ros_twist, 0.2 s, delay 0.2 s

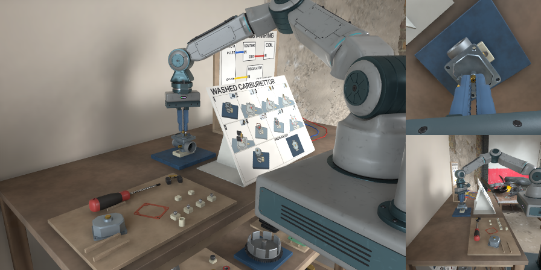R 656 65 111, 0 0 -100, 40 92 0, 6. Base. Camera -223 633 407, 77 -57 -30, -60 -80 0

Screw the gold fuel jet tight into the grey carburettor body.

twist: {linear: {x: -0.004, y: 0.003, z: -0.009}, angular: {x: 0.00, y: 0.00, z: -1.60}}
gripper: {position: 0.000}
cmd_vel: {linear: {x: 0.000, y: 0.000}, angular: {z: 0.00}}
